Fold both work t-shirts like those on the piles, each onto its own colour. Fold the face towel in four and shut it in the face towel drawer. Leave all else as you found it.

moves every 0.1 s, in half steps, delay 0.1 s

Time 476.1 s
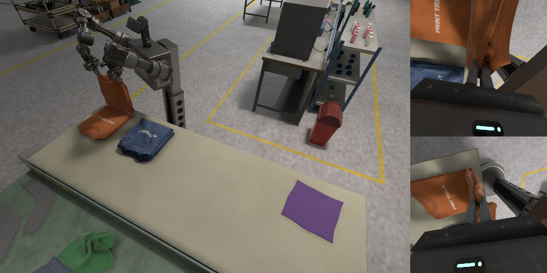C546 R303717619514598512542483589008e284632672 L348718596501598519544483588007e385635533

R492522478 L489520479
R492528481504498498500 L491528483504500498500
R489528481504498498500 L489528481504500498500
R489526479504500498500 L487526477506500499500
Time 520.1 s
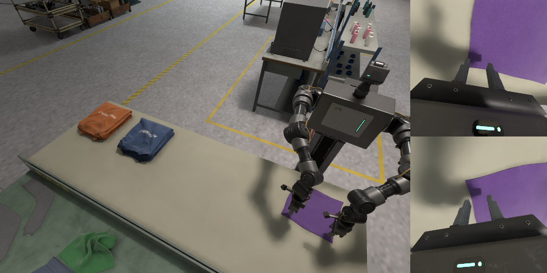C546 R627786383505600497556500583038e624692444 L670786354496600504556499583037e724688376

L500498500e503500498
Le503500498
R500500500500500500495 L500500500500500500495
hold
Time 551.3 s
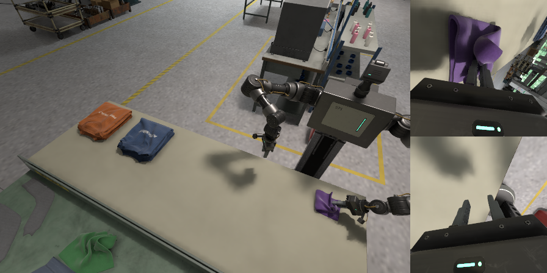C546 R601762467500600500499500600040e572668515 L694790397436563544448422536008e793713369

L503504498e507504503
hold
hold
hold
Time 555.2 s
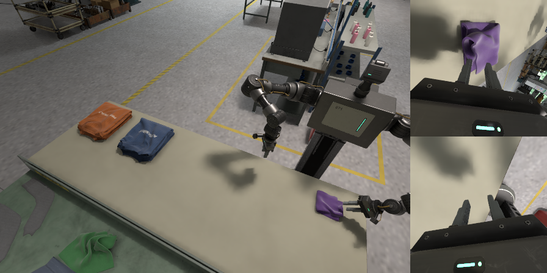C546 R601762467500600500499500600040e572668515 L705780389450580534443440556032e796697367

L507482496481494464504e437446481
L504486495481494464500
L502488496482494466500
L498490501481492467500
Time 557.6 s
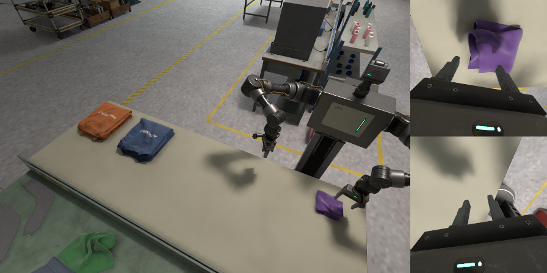C546 R601762467500600500499500600040e572668515 L701780395492600505418491557083e754684365

L489542517e475530502
L496548508502500503500e494530499
Re498500501 L501550502503500505500e506538498
L501548502504500507503
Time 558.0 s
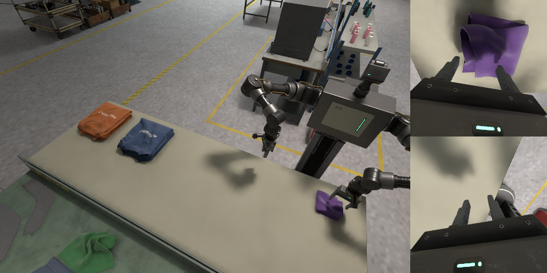C546 R601762467500600500498500600040e572668515 L700790397491599506418489556083e752691366

L498538501
L497526502
L495514503498500501496
hold
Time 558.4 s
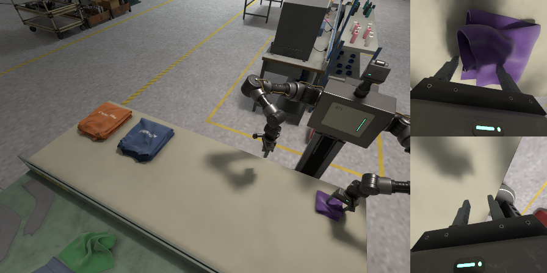C546 R601762467500600500499500600040e572668515 L699795397489599507418487556082e752696366

L501502502
hold
hold
hold
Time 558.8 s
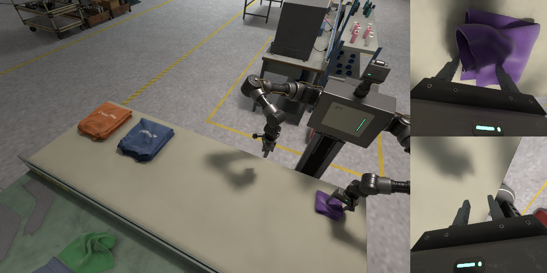C546 R601762467500600500499500600040e572668515 L699795398488599507418487556082e753696366

hold
L503502498502500499495
L506502494502500499491
L506502494500500500500
L506502494501500502492
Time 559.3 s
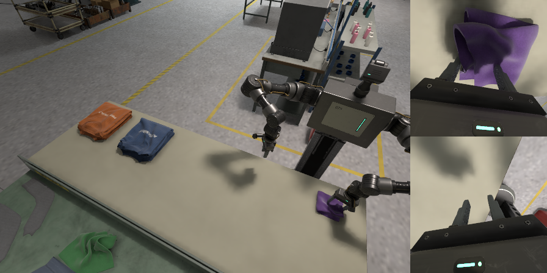C546 R601762467500600500498500600040e572668515 L699795397488599508418486556073e754696365

L504504492
L504504492501500502497
L503504493
L503502493500500500494
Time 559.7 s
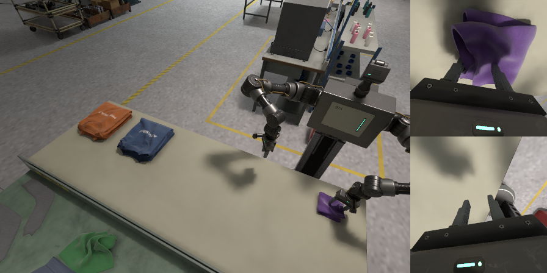C546 R601762467500600500498500600040e572668515 L700795396486599509419484556063e757696365

L504502492502500499500
L504502492501500502495
L504504492
L504504492501500502500
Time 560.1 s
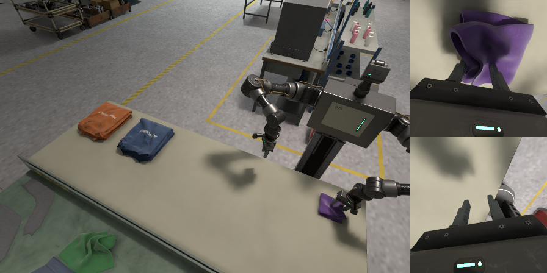C546 R601762467500600500498500600040e572668515 L700795394485598510419482556053e759697365

hold
hold
hold
L505502497497498495509
L508502494496498493517
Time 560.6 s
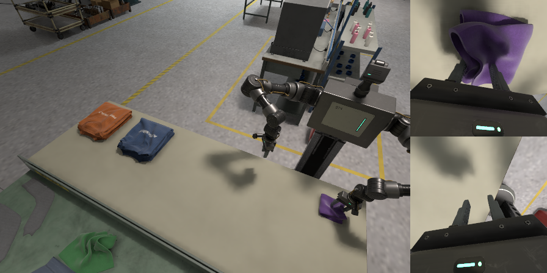C546 R601762467500600500499500600040e572668515 L700795394484598510419481556053e760697364

L510502493494500492500
L508500494494500492515
L508500494493500490500
L508498494493500490507
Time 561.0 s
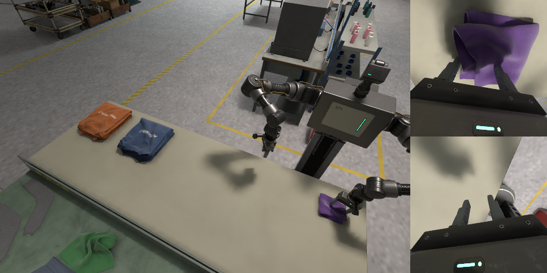C546 R601762467500600500498500600040e572668515 L702795393490599506418488556078e757695365

L508498494494500492500
L508500494494500492500
hold
hold
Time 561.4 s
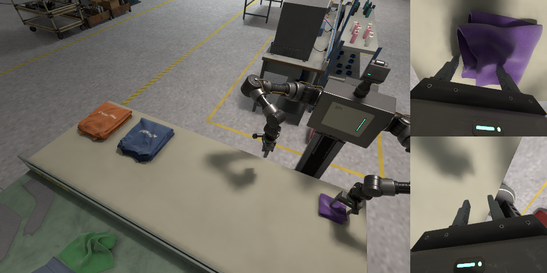C546 R601762467500600500499500600040e572668515 L703795392494600503418493556085e754694365

hold
L504494502499500498497
L506488506499500498489
L508478512
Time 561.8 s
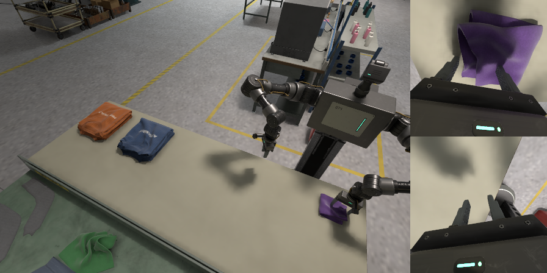C546 R601762467500600500498500600040e572668515 L704793392494600503418493556074e754693365

L508472516499500498490
L509470521498500497490
L509474525498500497484
L507478529497500495500e473474506
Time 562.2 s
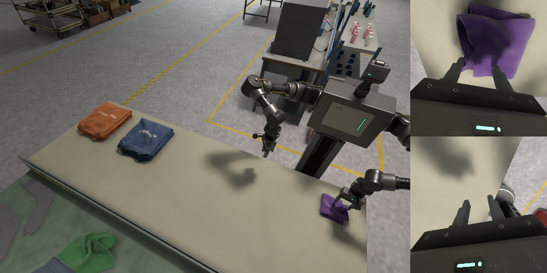C546 R601762467500600500498500600040e572668515 L706788396496600502417495556049e753689365

L507482529497500495491
L507488524498500494500
L505490518498500494500
L503496512
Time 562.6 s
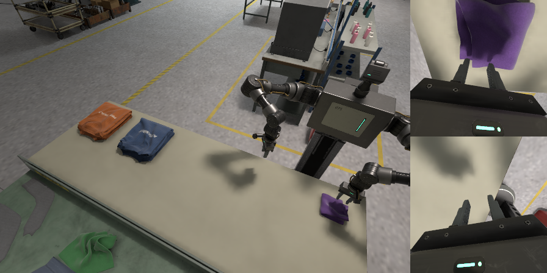C546 R601762467500600500499500600040e572668515 L707785401499600500417500556040e747686367

hold
L501500502500500500500
hold
hold
L501502502501494502500
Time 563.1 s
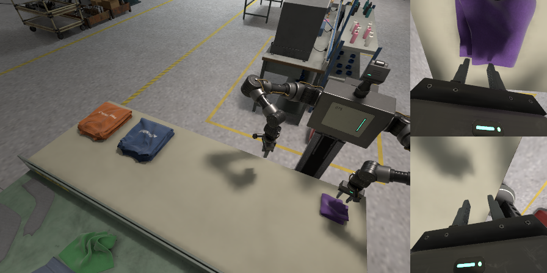C546 R601762467500600500498500600040e572668515 L707785402500600500417500556040e746686367

L504506502502486503503
L507512503502478506500
L508516504503472508496
L509520506503470508500
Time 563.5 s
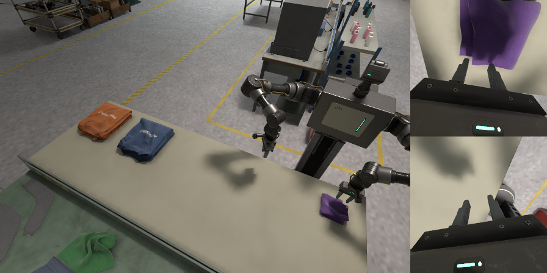C546 R601762467500600500498500600040e572668515 L708787403496600501411496544039e750688366

L508524504504474507500
L506530501503484505500
L502532499
L500526500
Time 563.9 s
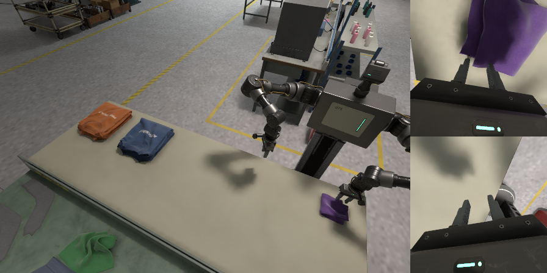C546 R601762467500600500499500600040e572668515 L709793403493600502406492533039e754694365

L501518502
L501510502
hold
hold
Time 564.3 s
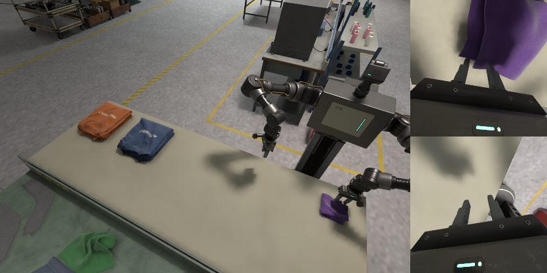C546 R601762467500600500499500600040e572668515 L709795403492600502406492533039e754696365

L498504501500500500492
L495504503501500502490
L493502504
L495502503500500500490
L495504503
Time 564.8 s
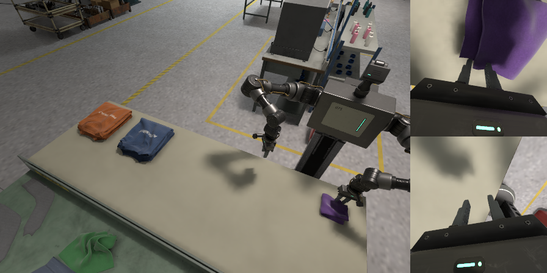C546 R601762467500600500498500600040e572668515 L708795404491600502406491533024e754697365

L497504502502500499493
L495502503
L497502502501500502496
L494504502
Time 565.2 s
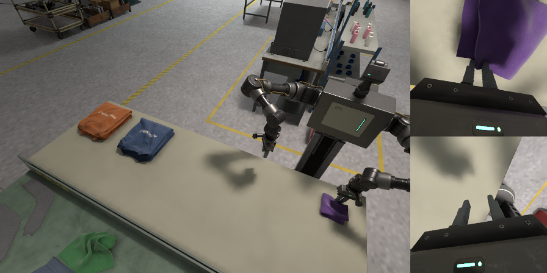C546 R601762467500600500498500600040e572668515 L707794404491600503406491533014e753697365

L497504502501500502496
L495502503
L497502502501502502496
L494502502
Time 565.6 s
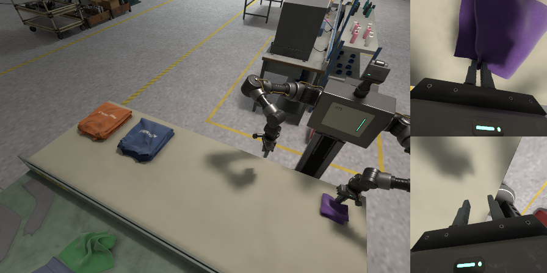C546 R601762467500600500498500600040e572668515 L706794404489599503406489533006e753697365

L494504502
L494504502501500502500
L497504502
L498502501501500502490
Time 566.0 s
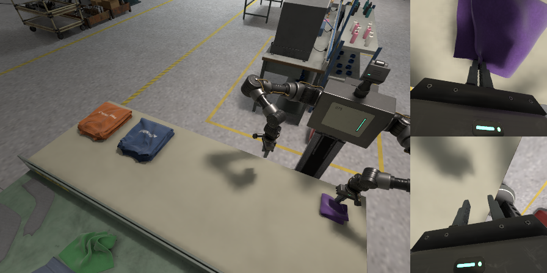C546 R601762467500600500498500600040e572668515 L705794404488599503406488533006e753697365

hold
L500504500502500499500
hold
hold
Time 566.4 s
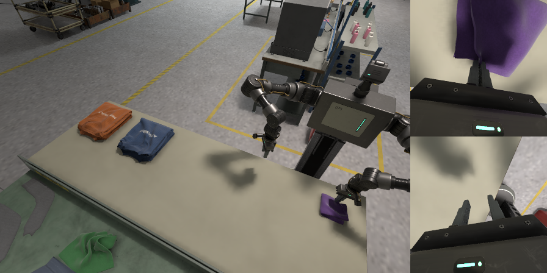C546 R601762467500600500498500600040e572668515 L705794405488599504406487533004e754697365

L500502500
L502498499
L505494497
L507490493
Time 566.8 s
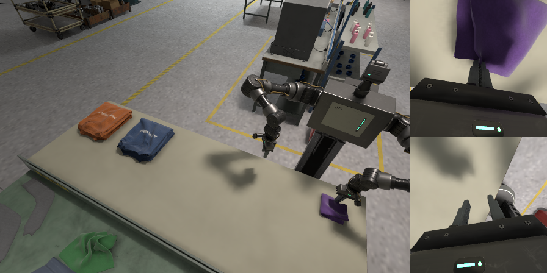C546 R601762467500600500499500600040e572668515 L705793404488599504406487533003e754697365

L511492491500500500500
L511496488499500503500
L511500488502500506500
L510500486504500509500e546502496
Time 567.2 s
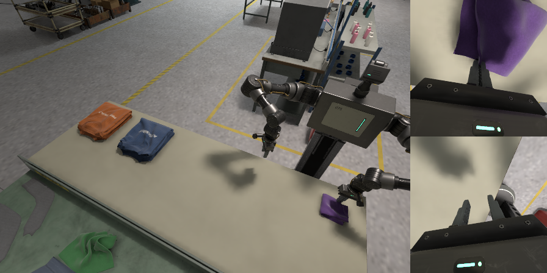C546 R601762467500600500499500600040e572668515 L707792402487599504407486533003e759696364

L510500486505500511500e554504495
L511500488504500514500e558504498
L509502492505500511500e552512499
L504500492503500508500e538508499
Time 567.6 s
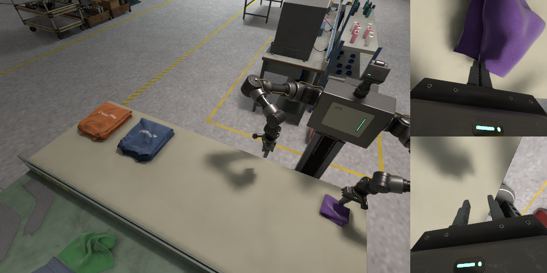C546 R601762467500600500499500600040e572668515 L709792400478597507408477532003e769697364

L502500496e519506500
L501500497499500503500e510502501
L500500500e501500502
hold
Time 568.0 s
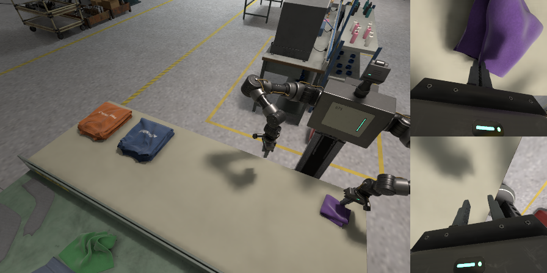C546 R601762467500600500499500600040e572668515 L709792399476597508409475532003e772697364

hold
L503500498500500500515
L509502496501500497517
L511502495499500496500
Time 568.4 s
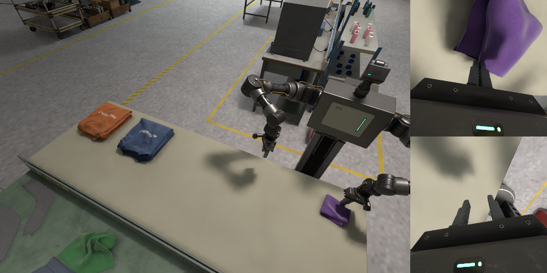C546 R601762467500600500498500600040e572668515 L710792399477597508409476532020e772697364

L509500496499500496500
L506500498
hold
hold
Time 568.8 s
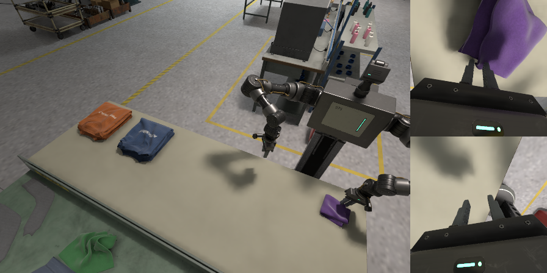C546 R601762467500600500498500600040e572668515 L711792398479597507408478532020e772697364

hold
L506494498500502500505
L508486494502504499510
L512476485502506496500
L512468478501510494514
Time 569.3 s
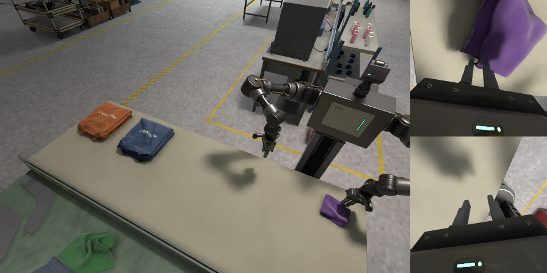C546 R601762467500600500498500600040e572668515 L712791398479598508409478534030e774695364

L504466473500512493500
L493470471497510492512
L486476468496510491500
L482480466494510492509
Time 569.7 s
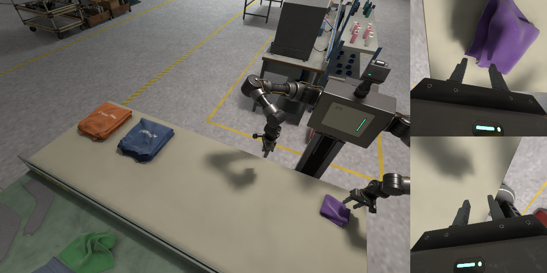C546 R601762467500600500499500600040e572668515 L712784391486599509410483541055e772688364

L477492465497508495500
L474502467497506499500
L476508475500506500500
L482508483
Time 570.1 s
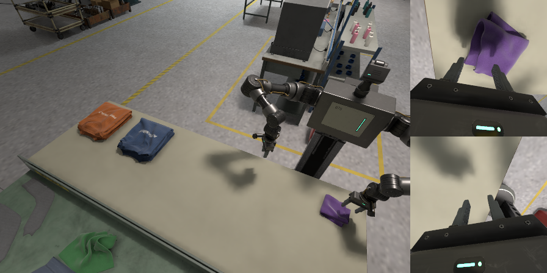C546 R601762467500600500499500600040e572668515 L708783385488599508412486546064e768687364

L490504492
L496502498498500501505
hold
hold
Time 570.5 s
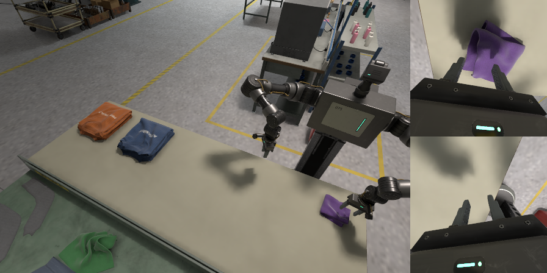C546 R601762467500600500498500600040e572668515 L706784384488599508413486547069e766688364

L502500499500500500497
hold
hold
hold
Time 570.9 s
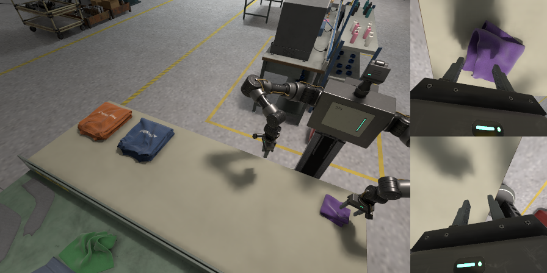C546 R601762467500600500498500600040e572668515 L706784384488599508413486547066e767688364

L502514503500504500500e491500501
L503528505498508501503e491510501
L503538505498508501500e496524498
L505540504498506501500
